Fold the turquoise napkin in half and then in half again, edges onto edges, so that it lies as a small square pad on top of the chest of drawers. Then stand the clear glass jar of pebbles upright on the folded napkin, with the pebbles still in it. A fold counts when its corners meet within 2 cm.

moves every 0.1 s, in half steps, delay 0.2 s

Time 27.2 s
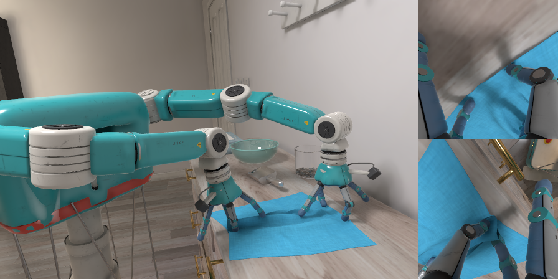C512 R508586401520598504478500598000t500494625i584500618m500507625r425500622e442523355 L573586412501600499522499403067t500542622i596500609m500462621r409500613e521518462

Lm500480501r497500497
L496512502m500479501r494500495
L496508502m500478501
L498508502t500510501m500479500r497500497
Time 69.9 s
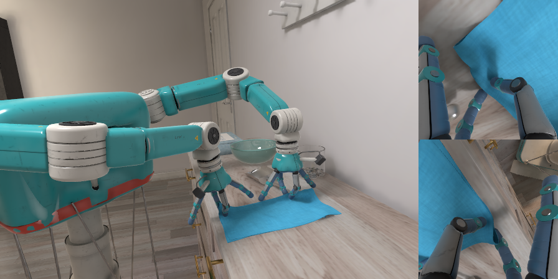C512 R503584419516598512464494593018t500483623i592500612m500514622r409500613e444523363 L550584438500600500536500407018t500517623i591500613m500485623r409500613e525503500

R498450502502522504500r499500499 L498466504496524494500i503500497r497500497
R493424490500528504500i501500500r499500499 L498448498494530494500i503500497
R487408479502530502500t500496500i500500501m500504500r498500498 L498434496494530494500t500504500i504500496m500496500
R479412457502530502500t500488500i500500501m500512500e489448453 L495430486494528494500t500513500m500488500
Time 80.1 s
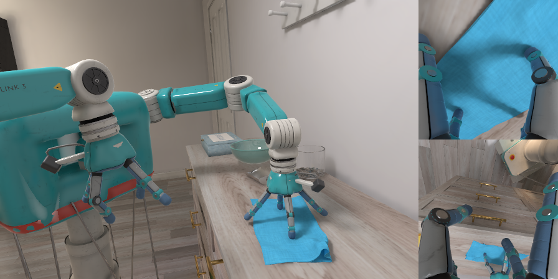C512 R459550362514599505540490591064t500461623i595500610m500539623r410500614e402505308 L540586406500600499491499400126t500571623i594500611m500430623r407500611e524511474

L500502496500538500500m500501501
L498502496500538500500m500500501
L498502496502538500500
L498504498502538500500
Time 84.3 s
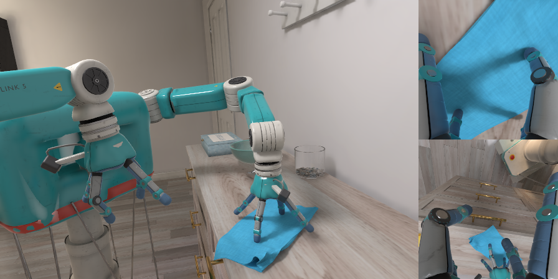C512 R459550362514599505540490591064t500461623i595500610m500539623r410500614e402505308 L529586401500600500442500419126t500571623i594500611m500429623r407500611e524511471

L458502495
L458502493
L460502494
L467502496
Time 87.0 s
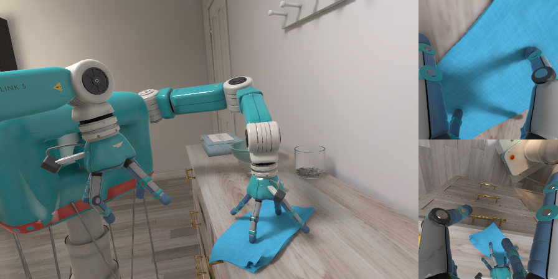C512 R459550362514599505540490591064t500461623i595500610m500539623r410500614e402505308 L528586402500600500442500419126t500572623i594500611m500429623r407500611e524511471

L537502511
L537502511t500496502
L535502509
L530502509
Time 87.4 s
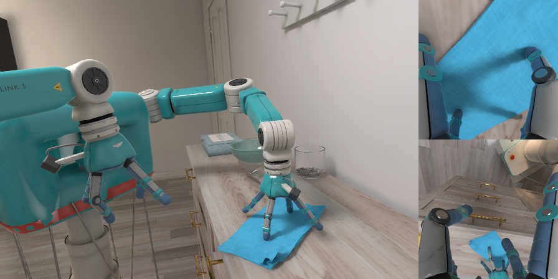C512 R459550362514599505540490591064t500461623i595500610m500539623r410500614e402505308 L536586403500600500442500419126t500572623i594500611m500429623r407500611e524512472

L521502506
hold
hold
hold
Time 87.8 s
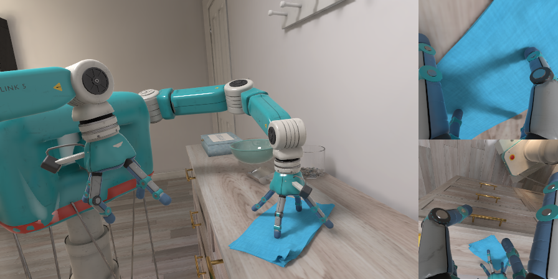C512 R459550362514599505540490591064t500461623i595500610m500539623r410500614e402505308 L542586404500600500442500419126t500571623i594500611m500429623r407500611e524513472

Lt500497501
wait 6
Lt500498500
hold
hold
hold
L501496504
L501488504t500497501
L499480503
L496472501t500495501m500504500
L493468504500502500500t500489500m500512500
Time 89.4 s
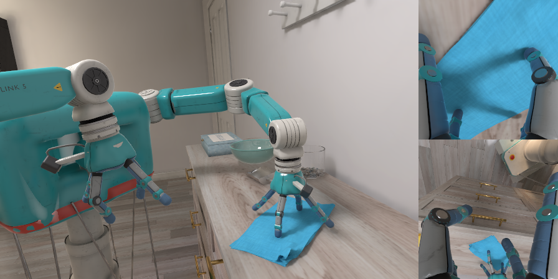C512 R460550362514599505540490591064t500461623i595500610m500539623r410500614e402505308 L542585404500600500442500419126t500570623i594500611m500430623r407500611e524513473

L492472509m500512500
L494482508500502500500t500496500i503500498m500501500
Lt500498500i502500499m500507501r498500498
L498496501t500502500i502500498m500503500r497500497
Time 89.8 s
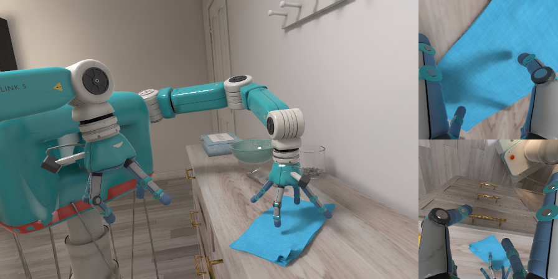C512 R460550362514599505540490591064t500461623i595500610m500539623r410500614e402504308 L541580405500600500441500419106t500560624i594500611m500440623r407500611e524510474

Lt500497499m500507499
Lt500490499m500509499
Lt500489499m500511499
Lt500492500m500512500
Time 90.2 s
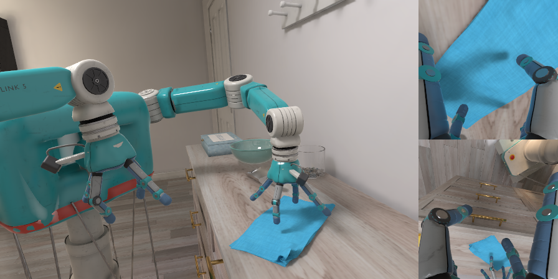C512 R460550362514599505540490591064t500461623i595500610m500539623r410500614e402504308 L541579406500600500440500420101t500559624i594500610m500444624r408500612e525509475

Lt500494500m500512500
Lt500495500m500512500
Lt500494500m500511500
Lt500492500m500505500
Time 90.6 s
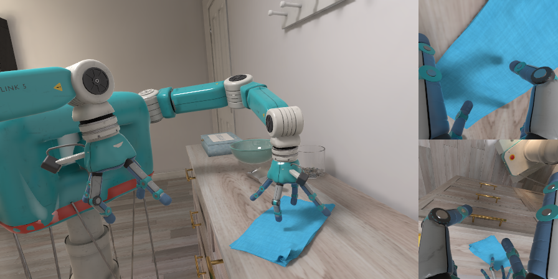C512 R460550362514599505540490591064t500461623i595500610m500539623r410500614e402505308 L541579406500600500440500420076t500547623i594500611m500458623r408500612e525509475

Lt500488500m500504500
Lt500497500m500506499
Lt500498500m500502500
Lt500497499m500503499
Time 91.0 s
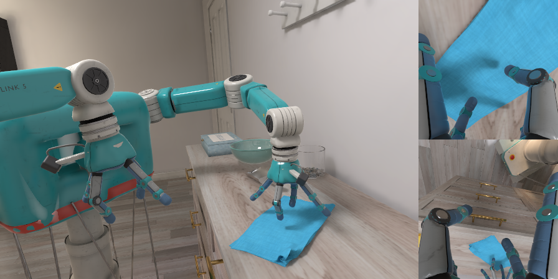C512 R460550362514599505540490591064t500461623i595500610m500539623r410500614e402505308 L541579406500600500440500420057t500537623i594500611m500467623r408500612e525509475

Lt500490498i501500499m500509497r498500498
Lt500499500i502500498m500501500r496500497
Lt500500501i503500497m500496502
Lm500494502
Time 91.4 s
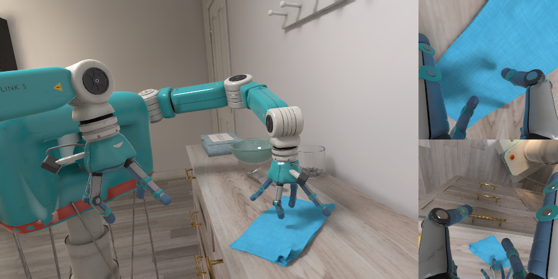C512 R460550362514599505540490591064t500461623i595500610m500539623r410500614e402505308 L541579406500600500440500420046t500532622i594500611m500472622r408500612e525509475

Lr497500497
L498500501
L498514501r497500498
L498530501
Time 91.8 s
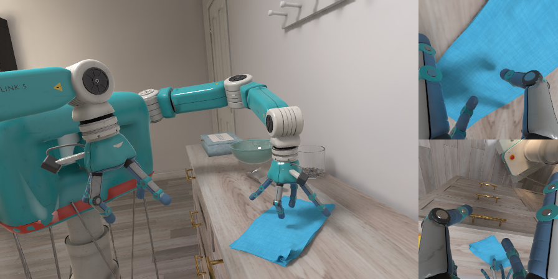C512 R460550362514599505540490591064t500461623i595500610m500539623r410500614e402505308 L541579406500600500440500420049t500532623i593500611m500469623r406500610e525509475

L499528503r498500498
L498516501
L498506501
hold
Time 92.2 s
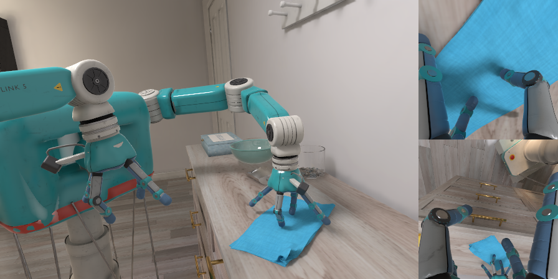C512 R460550362514599505540490591064t500461623i595500610m500539623r410500614e402505308 L541585406500600500440500420050t500532623i593500611m500468623r404500609e525512474

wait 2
L498500501
L498504501
L499508503
L499510503
Lt500501500
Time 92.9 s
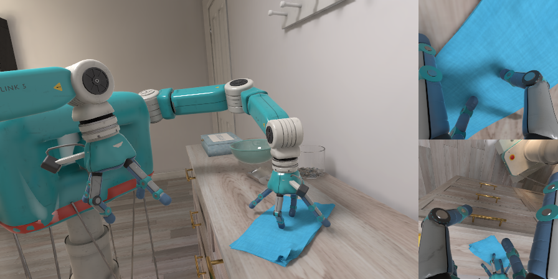C512 R459550362514599505540490591064t500461623i595500610m500539623r410500614e402504308 L541585405500600500440500420049t500531623i593500611m500468623r404500608e525513474

L499512503
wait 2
Lt500498500i503500498m500504500
Lt500493498i501500499m500511497r504500503
Lt500488496i497500502m500518494r505500504
Lt500488496i495500504m500518493r505500504
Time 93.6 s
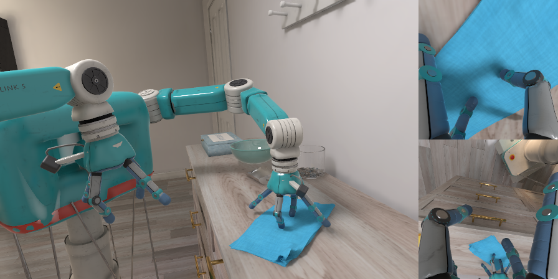C512 R459550362514599505540490591064t500461623i595500610m500539623r410500614e402505308 L541586405500600500440500420049t500531622i594500611m500468623r404500608e525513474

L501508504t500491498i495500504m500513496r505500504
L501506504t500494500i495500504m500508498r505500504
L499506504t500496500i494500504m500505499r506500504
L499508503t500496500i494500504m500505499r506500504
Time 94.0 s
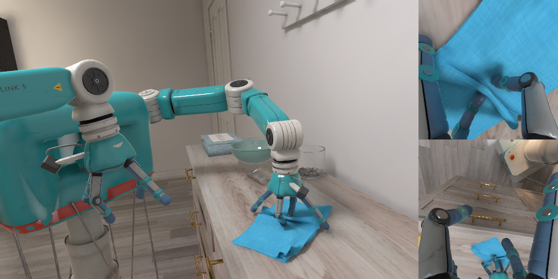C512 R459550362514599505540490591064t500461623i595500610m500539623r410500614e402505308 L541587405500600500440500420017t500517618i590500613m500487616r409500613e525514474

L499508503t500497501i494500504m500505499r506500504
L499508504t500497501i495500503m500505499r506500503
L499510504t500497502m500506499r506500503
R501498502 Lt500496502m500507499
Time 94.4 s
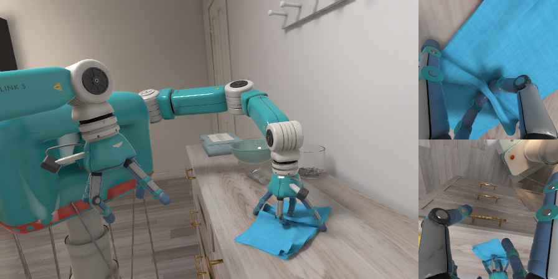C512 R459550362514599505540490591064t500461623i595500610m500539623r410500614e402504308 L541587405500600500440500420004t500510616i584500618m500493615r416500618e525514474

Lt500495501i497500502m500508498r506500503
Lt500494500i497500502m500510497
Lt500493499i498500501m500511496
Lt500493498i499500500m500512494
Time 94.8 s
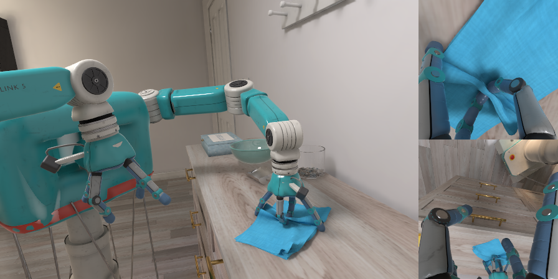C512 R459550362514599505540490591064t500461623i595500610m500539623r410500614e403505309 L541587405500600499440500420001t500508618i581500620m500493618r421500620e525514474

Lr503500501
Lt500493497i499500500m500513493
Li497500501
hold
Li497500501
hold
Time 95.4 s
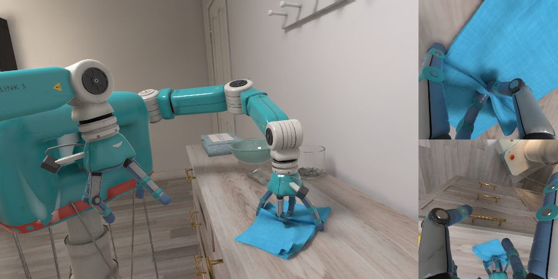C512 R459550362514599505540489591064t500461623i595500610m500539623r410500614e403505309 L541586405500600499440500420000t500506619i577500621m500493619r424500621e525514474

L500514506
L503500509
L507480515
L511452520
L514430523
L515428527t500492496m500513492
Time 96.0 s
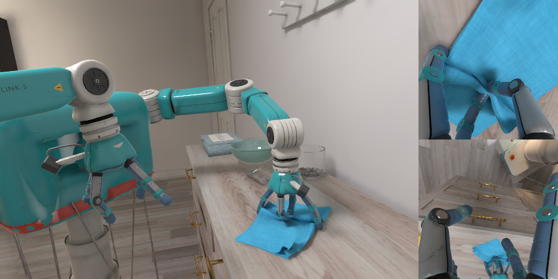C512 R460550362514599505540490591064t500461623i595500610m500539623r410500614e403505309 L542585407500600500440500420000t500507620i576500621m500493620r425500621e525513475

L520432529
L524434534
L525438538
L527442542m500514491
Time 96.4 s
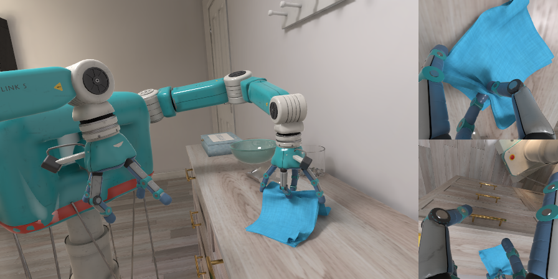C512 R460550362514599505540490591064t500461623i595500610m500539623r410500614e403504309 L546571412500600500440500420000t500507620i576500621m500493620r425500621e525505481

L530448545
L532454544
L529460541t500492495
L522468535
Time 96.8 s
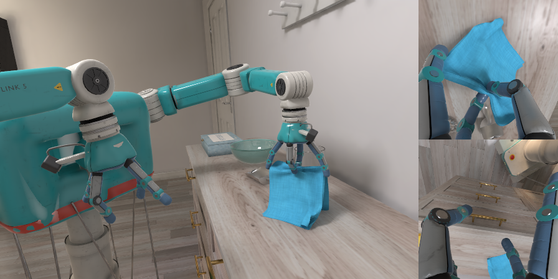C512 R460550362514599505540490591064t500461623i595500610m500539623r410500614e403505309 L552558421500600500440500420000t500507620i576500621m500493620r425500621e525500488

L515478527
L509488514
hold
hold
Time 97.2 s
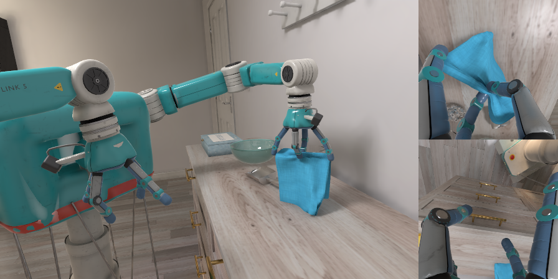C512 R460550362514599505540490591064t500461623i595500610m500539623r410500614e403505309 L557552428500600500440500420000t500506620i576500621m500493620r425500621e524498493

hold
hold
hold
hold
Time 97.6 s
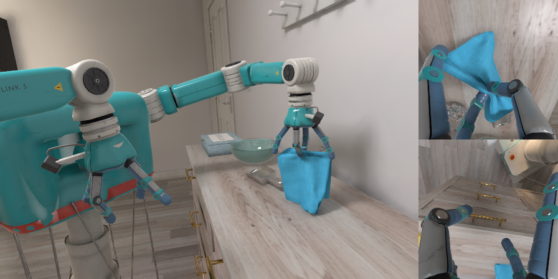C512 R460550362514599505540490591064t500461623i595500610m500539623r410500614e403505309 L558552429500600500440501420000t500506620i576500621m500493620r425500621e524497493

hold
hold
hold
hold
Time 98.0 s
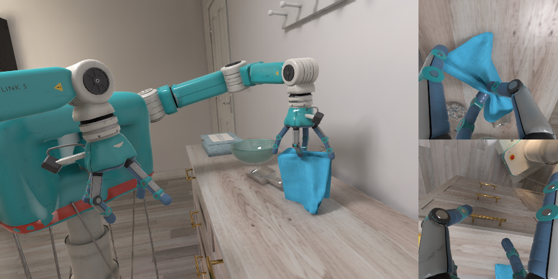C512 R460550362514599505540490591064t500461623i595500610m500539623r410500614e403505309 L558552429500600500440501420000t500506620i576500621m500493620r425500621e524497493

hold
hold
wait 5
L492504488500494500500
L485514474500488500500
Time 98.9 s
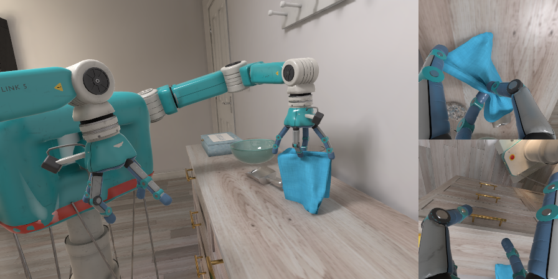C512 R460550362514599505540490591064t500461623i595500610m500539623r410500614e403505309 L558552429500600500440501420000t500506620i576500621m500493620r425500621e524497493

L475518456500486500500
L468518441500488500500
L463514434500488500500e497504448
L463512434497488499500e497502446
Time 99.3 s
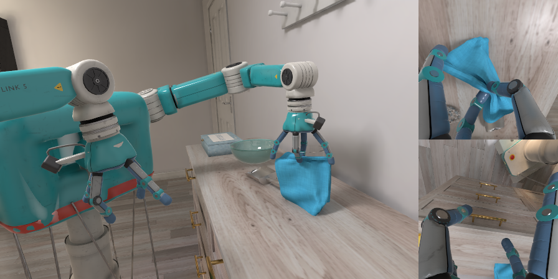C512 R460550362514599505540490591064t500461623i595500610m500539623r410500614e403505309 L555555423500600500446500416000t500506620i576500621m500493620r425500621e524499489

L464514436497492499500e495504447
L464522438
L467528439
L468534441
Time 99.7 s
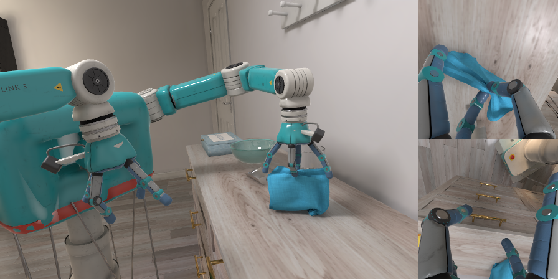C512 R460550362514599505540490591064t500461623i595500610m500539623r410500614e403504309 L547559409500600500453500412000t500506620i576500621m500493620r425500621e524500477

L468536443
L469538445
L469538445
L469540445
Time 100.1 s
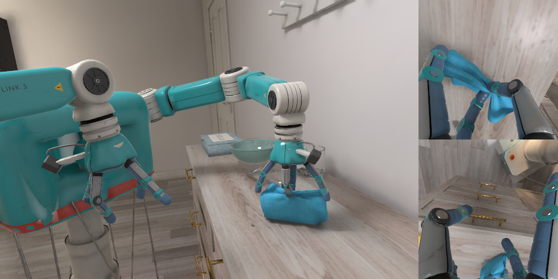C512 R460550362514599505540490591064t500461623i595500610m500539623r410500614e403504309 L540566395500600500453500412000t500506620i576500621m500493620r425500621e521504465

L469540447
L469540447
L473536452
L476530460
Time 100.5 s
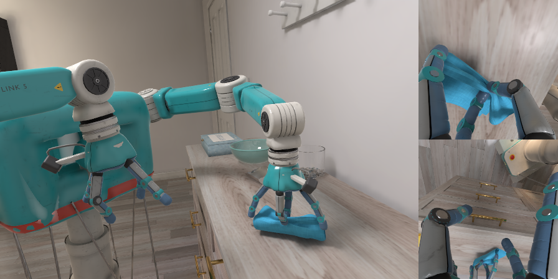C512 R460550362514599505540490591064t500461623i595500610m500539623r410500614e403504309 L534576383500600500453500412000t500506620i576500621m500493620r425500621e517511453

L482522470
L487514481
L493506492
hold
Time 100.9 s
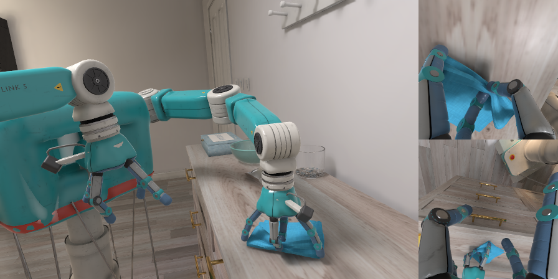C512 R460550362514599505540490591064t500461623i595500610m500539623r410500614e403504309 L529583374500600500453500412000t500506620i576500621m500493620r425500621e511517443

hold
L502486506
L506474511
L508464518
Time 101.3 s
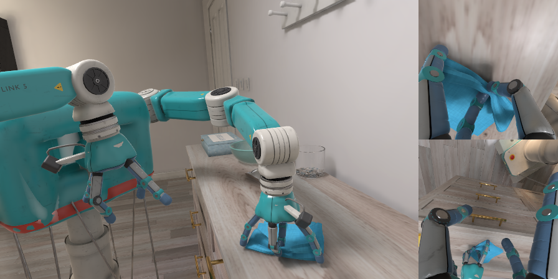C512 R460550362514599505540490591064t500461623i595500610m500539623r410500614e403504309 L528584372500600500453500412000t500506620i576500621m500493620r425500621e510517442

L511458526
L514454529502500499500
L515454531
L515456531
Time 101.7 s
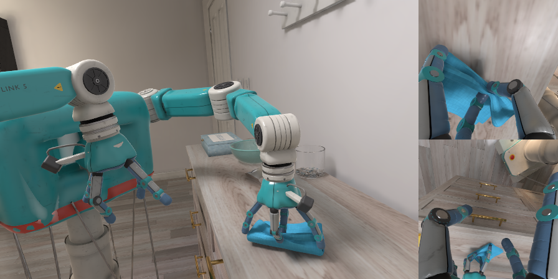C512 R460550362514599505540489591064t500461623i595500610m500539623r410500614e403504309 L530578376500600499453500412000t500506620i576500621m500493620r425500621e513513446

L515458533
L516460535501500502500
L516460535
L515462533
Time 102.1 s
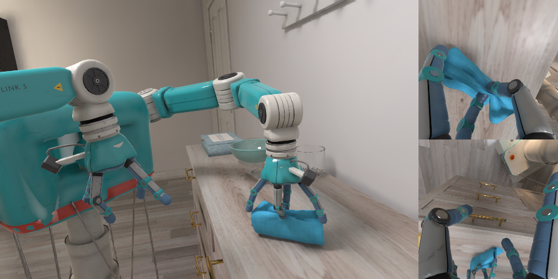C512 R460550362514599505540490591064t500461623i595500610m500539623r410500614e403504309 L534569383501600500453500412000t500506620i576500621m500493620r425500621e517507453

L514466529
L510472522
L505480515
L503490508
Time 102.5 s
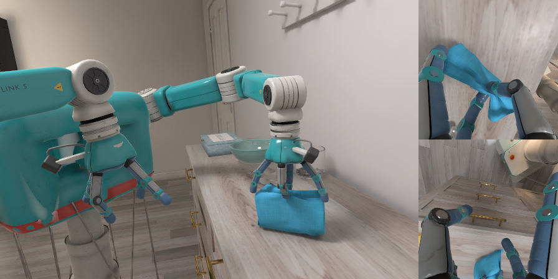C512 R460550362514599505540490591064t500461623i595500610m500539623r410500614e403504309 L537561390500600500453500412000t500506620i576500621m500493620r425500621e519503460

hold
hold
hold
hold
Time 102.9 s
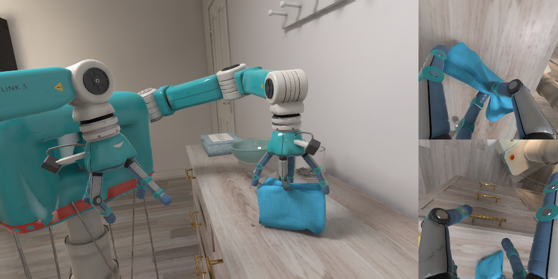C512 R460550362514599505540490591064t500461623i595500610m500539623r410500614e403504309 L538559392500600500453500412000t500506620i576500621m500493620r425500621e520502462

hold
hold
hold
L494500494
L489506485
